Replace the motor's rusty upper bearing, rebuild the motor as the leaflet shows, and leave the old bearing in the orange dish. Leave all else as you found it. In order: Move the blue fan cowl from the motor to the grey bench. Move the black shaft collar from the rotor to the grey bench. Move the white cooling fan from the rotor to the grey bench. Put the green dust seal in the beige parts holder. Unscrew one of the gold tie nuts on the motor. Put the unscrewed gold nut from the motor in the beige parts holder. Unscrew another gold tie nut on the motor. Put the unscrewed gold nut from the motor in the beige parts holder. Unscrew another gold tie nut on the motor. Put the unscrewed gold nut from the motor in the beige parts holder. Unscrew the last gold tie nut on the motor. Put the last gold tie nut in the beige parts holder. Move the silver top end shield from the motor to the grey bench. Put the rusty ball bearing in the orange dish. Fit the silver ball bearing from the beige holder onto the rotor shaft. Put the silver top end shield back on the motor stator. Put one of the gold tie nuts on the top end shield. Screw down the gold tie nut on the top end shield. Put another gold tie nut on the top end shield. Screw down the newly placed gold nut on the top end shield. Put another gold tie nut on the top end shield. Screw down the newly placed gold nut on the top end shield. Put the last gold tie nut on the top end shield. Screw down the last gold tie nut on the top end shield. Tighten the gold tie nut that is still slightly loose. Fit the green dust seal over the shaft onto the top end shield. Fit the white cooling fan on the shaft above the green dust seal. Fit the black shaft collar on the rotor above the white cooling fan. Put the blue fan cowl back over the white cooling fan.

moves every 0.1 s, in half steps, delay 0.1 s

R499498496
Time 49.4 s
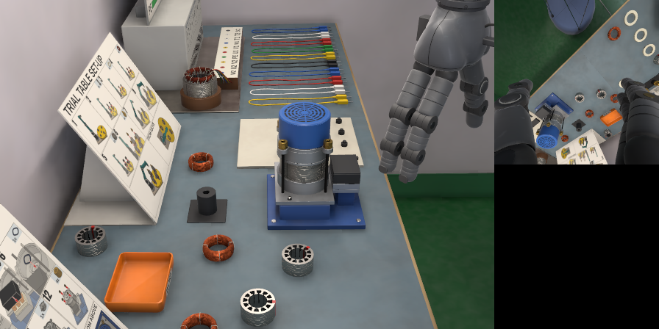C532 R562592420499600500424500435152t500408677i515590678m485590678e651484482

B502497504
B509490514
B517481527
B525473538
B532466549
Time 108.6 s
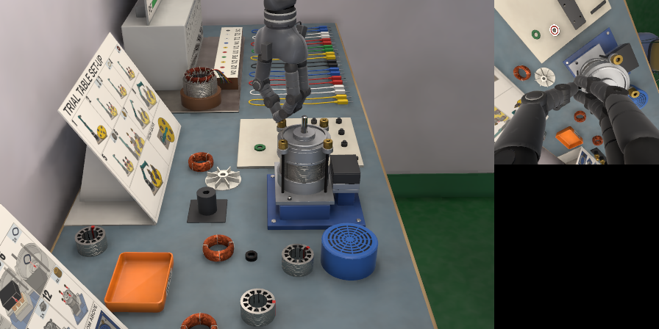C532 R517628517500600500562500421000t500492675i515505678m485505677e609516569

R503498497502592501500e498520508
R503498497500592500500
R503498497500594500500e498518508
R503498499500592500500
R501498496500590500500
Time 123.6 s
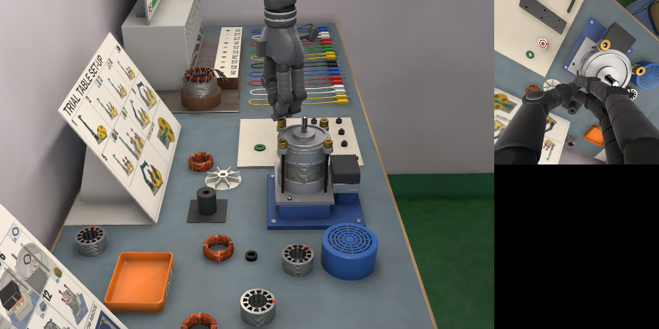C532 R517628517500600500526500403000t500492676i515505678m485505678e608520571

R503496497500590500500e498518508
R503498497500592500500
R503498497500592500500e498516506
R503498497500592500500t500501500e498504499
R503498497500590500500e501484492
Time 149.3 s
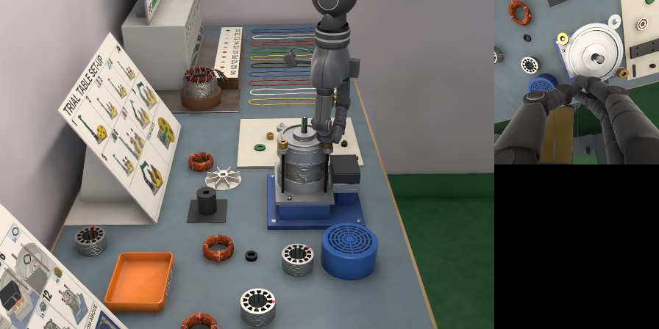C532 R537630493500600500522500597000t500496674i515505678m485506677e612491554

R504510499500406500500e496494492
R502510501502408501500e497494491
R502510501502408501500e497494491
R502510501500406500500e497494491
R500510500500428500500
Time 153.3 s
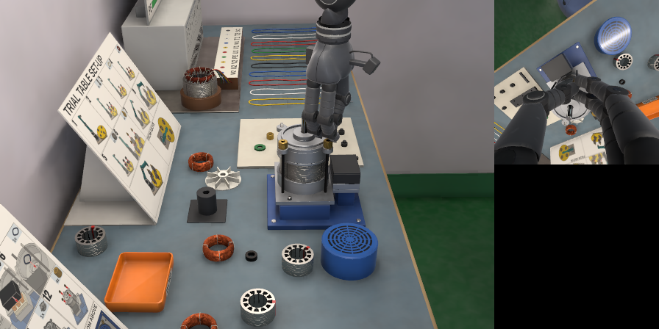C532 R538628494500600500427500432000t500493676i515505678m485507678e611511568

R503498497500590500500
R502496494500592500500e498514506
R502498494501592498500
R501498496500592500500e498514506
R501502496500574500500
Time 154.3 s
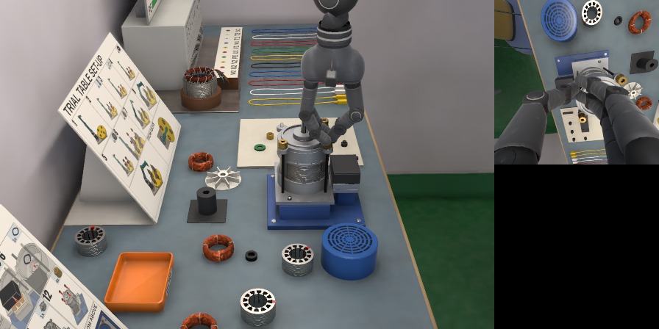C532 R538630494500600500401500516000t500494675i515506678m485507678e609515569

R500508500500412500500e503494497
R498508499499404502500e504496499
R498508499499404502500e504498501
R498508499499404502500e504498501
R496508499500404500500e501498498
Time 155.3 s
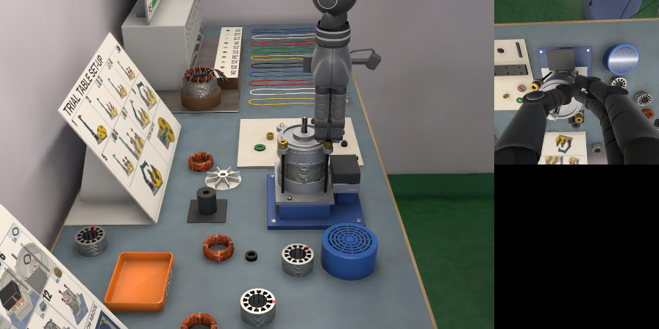C532 R537630495500600500504500400000t500494674i515505678m485506677e610508566

R499508496498406499500e498518508
R499508496499406502500e502510507
R500508494499406502500e499502502
R500508494498404499500e499498497
R500508494498402499500e501498498
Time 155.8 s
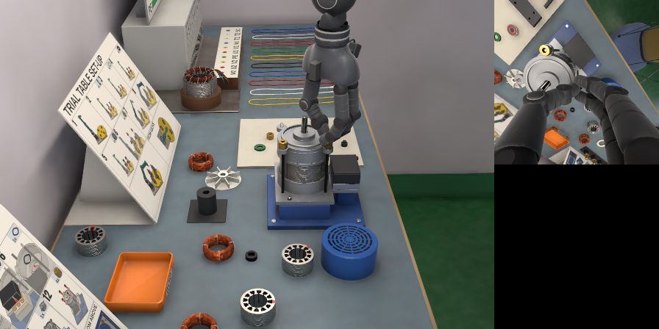C532 R537630494500600500580500440000t500495674i515505678m485506677e610507565

R502508494500402500500e501498498
R502508494500404500500e499496497
R502508492498406499500e499496497
R504508495498404499500e499496496
R504508495500404500500e501496498
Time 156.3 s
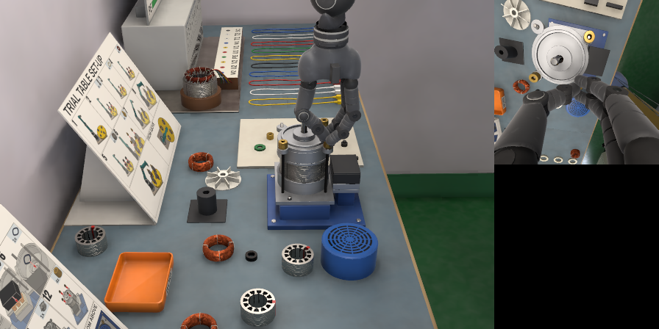C532 R537630494500600500597500526000t500495674i515505678m485506677e610504563

R504508495500404500500e499498497
R506506496500404500500e499496496
R505506497500404500500
R505508497500404500500e499496496
R505508497501406498500e499492496
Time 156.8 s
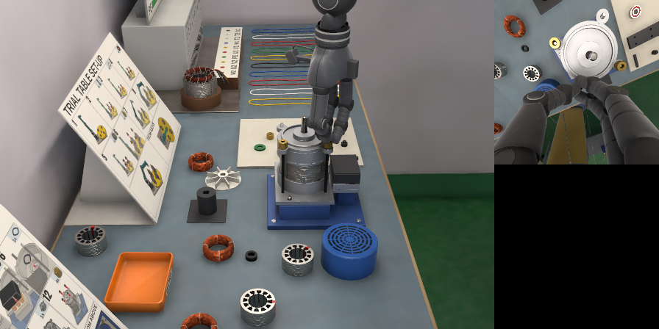C532 R537630493499600500540500592000t500495674i515505678m485506677e611500561

R504508499501404498500e499494496
R504508499500404500500e501494496
R504508501500404500500e501494496
R502508501500406500500e499494496
R502508501500404500500e499494496
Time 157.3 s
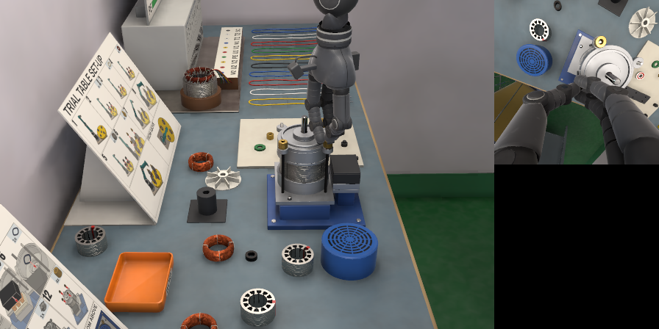C532 R538630493500600500453500588000t500495674i515505678m485506677e612497558

R502508501500412500500e499494496
R500508500500448500500e499500497
Re497506501
R500508500502496501500
hold
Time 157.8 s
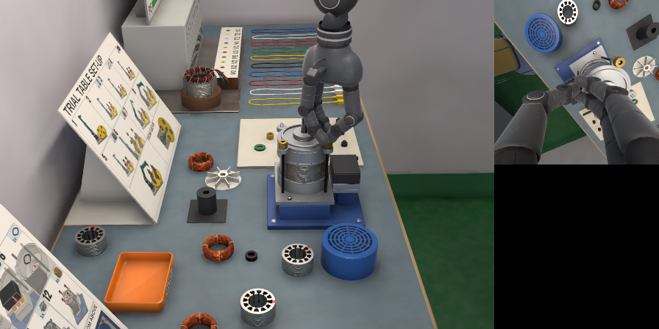C532 R538630493500600500422500562000t500495674i515505678m485506677e612495557

R498504499502500501500
R498496499500506500500
R501486498500518500500
R501486498502550501500
R501490496502578501500i500496498
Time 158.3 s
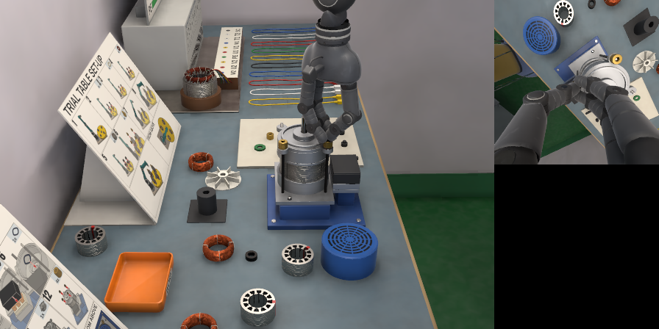C532 R538628494500600500435500576000t500494675i515505678m485506677e613495558

R500496494502588501500e498514512
R499498496502592501500
R499498496502594501500e496516511
R501500498500592500500
R501498498500592500500e498516512
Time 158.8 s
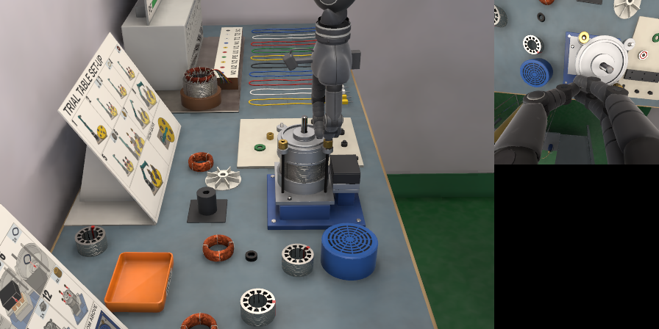C532 R537628493500600500517500599000t500495675i515505678m485506677e612499560

R499498497500592500500t500499500i500499499m500500501
R499498497502590501500m500500501e497516510
R501500498502592501500t500500501m500499500
R501498498500594500500m500500499e499516508
R501496498500592500500
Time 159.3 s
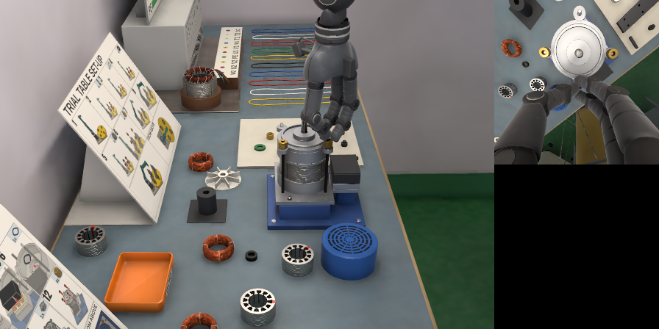C532 R537628494500600500587500549000t500494676i515506678m485506678e612502562

R501496498500592500500t500499500i500499500
R501498498501592498500t500499500e499516510
R501500498501592498500m500499500
R501498498502592501500t500501500e499514510
R503498499502592501500
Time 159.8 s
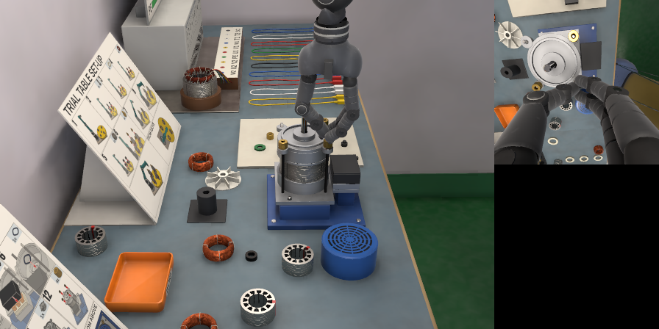C532 R537628494500600500593500463000t500494675i515506678m485507678e611506565

R503498499500592500500t500501500e501516511
R503498499500590500500t500499500
R503496499500592500500
R503498499501592498500e499514508
R503498497503592499500t500501500
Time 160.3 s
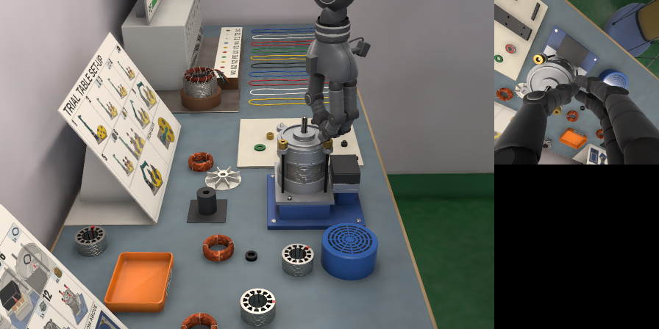C532 R537628495500600499530499405000t500493675i515506678m485507678e611509567

R502498494502592501500t500501500e500512506
R501498496500592500500
R503498499500592500500e501516509
R503498497500592500500
R504496495500592500500e501514509
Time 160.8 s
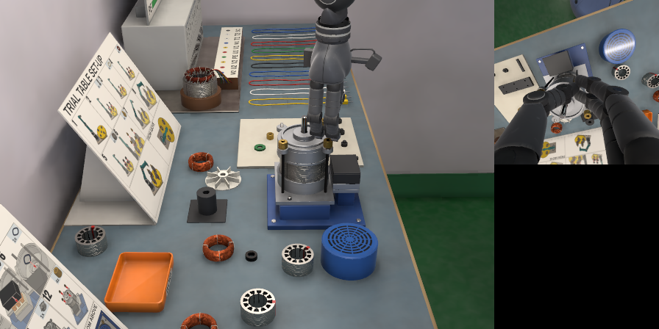C532 R538628494500600500445500417000t500494676i515506678m485507678e611512568

R503498497500592500500
R501498496500592500500e498514506
R502498494501592498500
R502496494501592498500e498512506
R501498496502592501500
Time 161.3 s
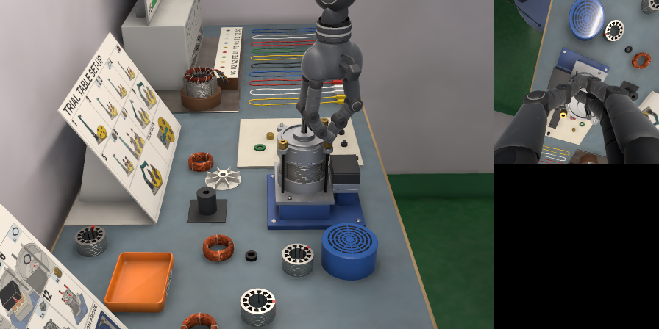C532 R538628494500600500401500490000t500494676i515506678m485507678e610515569

R501500496502584501500e500512506
R501508496500548500500e501502503
R501512496e501492496
R501510496500490500500i500497499e502482492
R501510498500470500500t500502499i500496498m500498499e504488495
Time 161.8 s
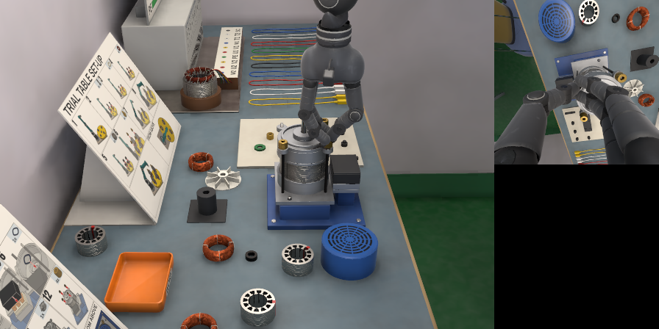C532 R538630494500600500404500526000t500494675i515506678m485507678e610512568

R501510498500440500500t500504499i500494498m500496499e502498501
R500508500500416500500t500504499m500495498e503500503
R500508500499406502500t500505499i500494498e504498501
R500508500499404502500e504498499
R498508499500406500500e502498501
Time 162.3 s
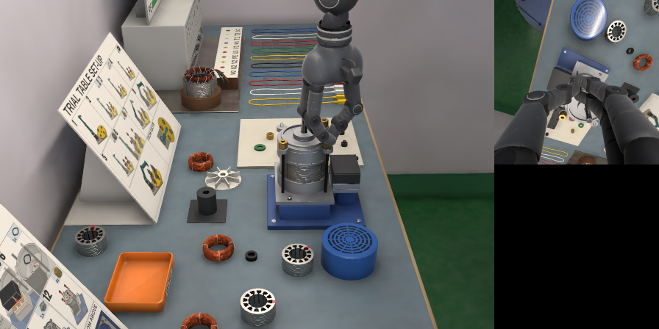C532 R538630494500600500411500454000t500494675i515505678m485506678e611509566

R498508499500406500500
R498508499499408502500
R496508499499406502500
R497508497499404502500
R497508495500404500500
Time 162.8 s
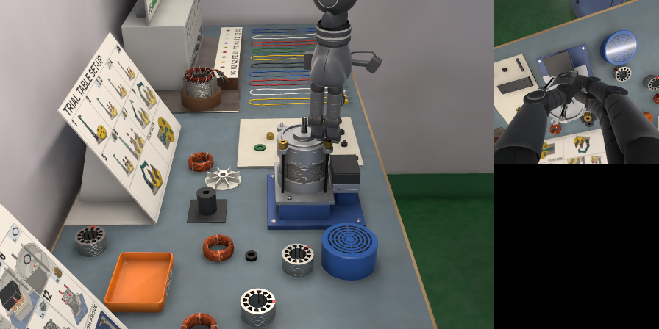C532 R538630495500600500479500402000t500495675i515505678m485506677e611508566

R497508495500404500500e498500499
R497508495497406501500e503498499
R499508496497404501500e503498499
R499508496500404500500e499498497
R500508494500406500500i500494497e497498497
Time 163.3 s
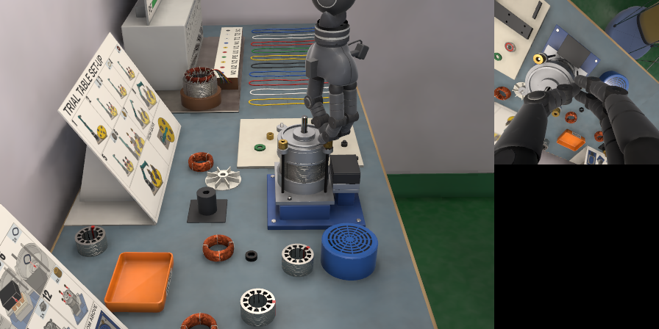C532 R537630495500600500564500423000t500495675i515505678m485506677e611505564

R500508494498404499500e499498497
R502508494498404499500e501496498
R502508494498404499500e501496498
R502508494500404500500e499498497
R504508495500404500500e499498497
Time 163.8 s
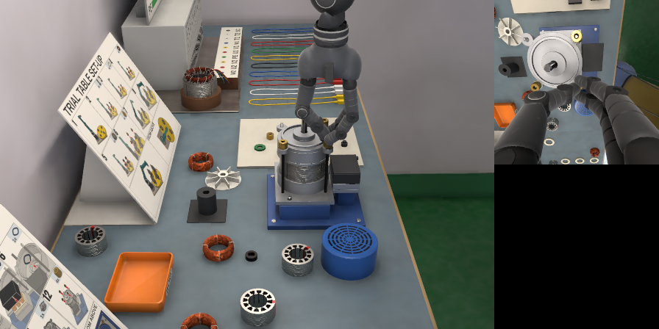C532 R537630494500600500600500502000t500496674i515505678m485506678e611501561

R504508495498404499500e499496497
R504508495498404499500e499494496
R504508495500404500500e499494496
R506508496500404500500e497496495
R505508497500406500500e499496496
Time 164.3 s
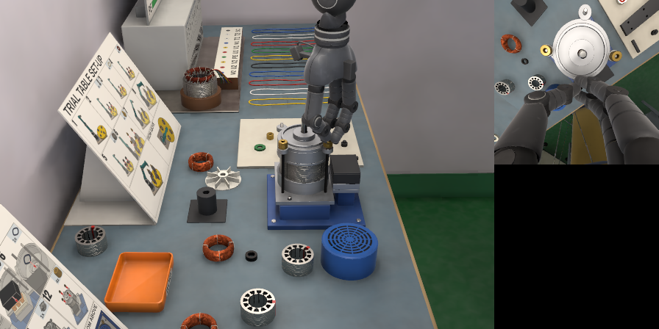C532 R537630493500600500560500580000t500496674i515506678m485507678e611498559

R505508497500404500500e500494494
R504508499500404500500e498494493
R504508499501404498500e497496495
R503508499501404498500e497496495
R502508501500406500500e500494494
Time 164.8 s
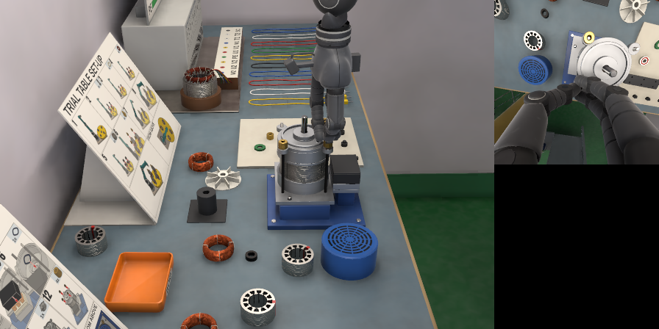C532 R538630493500600500475500597000t500496675i515505678m485506678e612494556

R502508501500404500500e500492494
R502508501500406500500e497494495
R502508501500436500500e497498497
R500508500502474501500
hold
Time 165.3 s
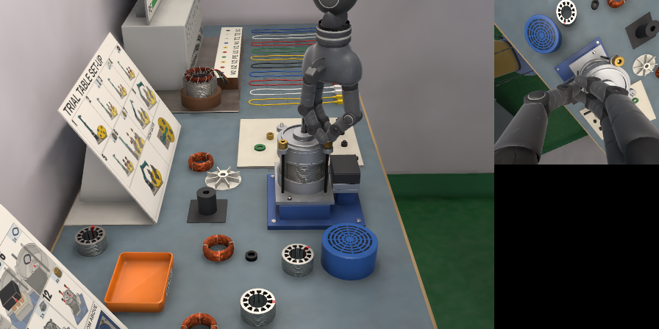C532 R538630493500600500422500562000t500495675i515505678m485506677e612491554

hold
R501498498499506502500e504514514
R501488498499516502500e507526525
R501488498502546501500e501534530
R499492496502576501500t500504498e496528520
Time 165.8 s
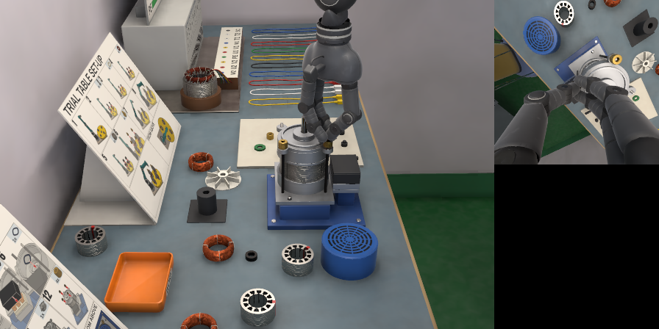C532 R538628494500600500434500575000t500495675i515505678m485506677e613495558

R500496494500588500500t500500499i500499499m500499500e496520513
R499496496500592500500t500501500
R499498496502592501500t500502499i500498499m500498499
R501498498503592499500t500503499i500497498m500497498e497516510
R501498498500592500500t500502499i500497499m500498499
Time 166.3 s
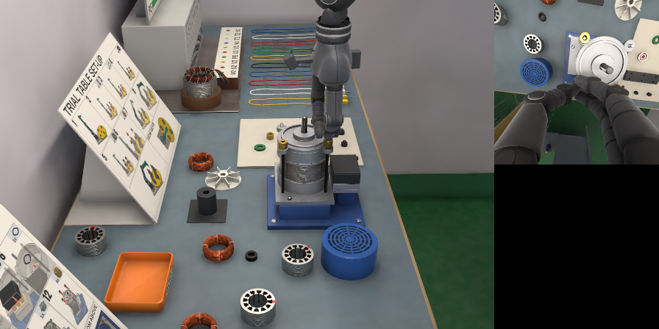C532 R537628494500600500515500599000t500495675i515506678m485506678e612499560

R499498496500592500500t500499501i500499500m500499500e499516510
R501498498500592500500
R501498498502592501500m500499500
R501498498503592499500i500500499m500500499e497514510
R501498498501590498500t500499501m500500499
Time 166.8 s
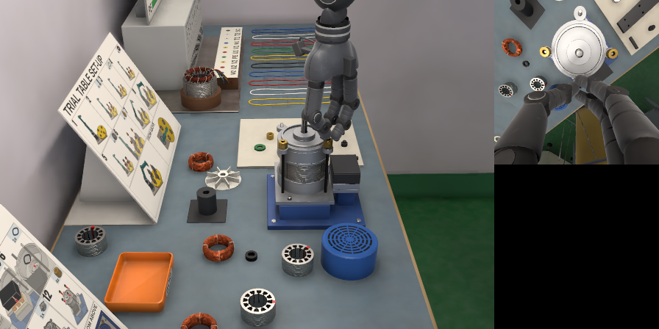C532 R537628494500600500587500550000t500494676i515506678m485507678e611503563

R501498498500590500500t500499501e499516510
R500498500502592501500t500499500i500499500m500499500
R501498498502592501500e499514510
R501498498500592500500
R501498498500592500500e501516511
